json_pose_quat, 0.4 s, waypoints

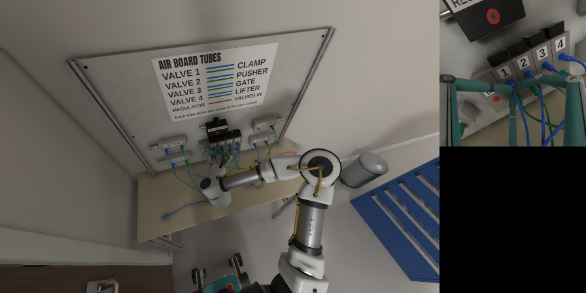R 705 -139 166, 95 -18 -25, -31 -56 -77, 15, tips 0 -8 161, 14 8 167, -15 8 167. Base. Head -16 53. Camera 217 -27 864, 57 -17 -80, -28 -96 0
{"arm": {"position": [0.705, -0.139, 0.166], "rotation": [0.220, -0.672, 0.415, -0.573], "gripper": 0.015, "thumb": [0.000, -0.008, 0.161], "index": [0.014, 0.008, 0.167], "middle": [-0.015, 0.008, 0.167]}, "base": [0.000, 0.000, 0.000], "head": [-0.287, 0.930]}

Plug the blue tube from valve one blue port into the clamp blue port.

{"arm": {"position": [0.681, -0.138, 0.170], "rotation": [0.219, -0.675, 0.431, -0.557], "gripper": 0.025, "thumb": [0.000, -0.019, 0.168], "index": [0.016, 0.009, 0.167], "middle": [-0.016, 0.009, 0.167]}, "head": [-0.288, 0.931]}
